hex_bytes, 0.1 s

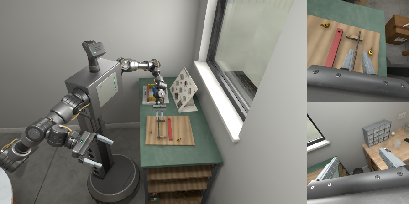R -204 673 496, 93 31 -20, -21 1 -98, 110. L 52 1102 1160, 0 73 -68, -100 0 0, 24. Base. Camera 1229, 0 62 78, 100 0 0

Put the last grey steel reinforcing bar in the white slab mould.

8008008008008008000007E380183B800800800C89800800800
